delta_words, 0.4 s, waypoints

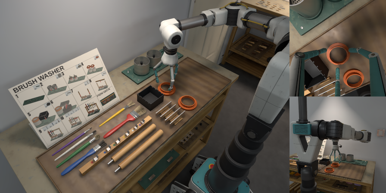R 135 797 880, 0 100 0, 96 0 -29, 88, tips 0 -50 200, 43 25 200, -44 25 200. Base. Camera 851, 1 72 70, 100 -2 0

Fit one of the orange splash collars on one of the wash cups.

R right 3 down 7 near 3 open 1t500500500i500500500m500500500 B500500500
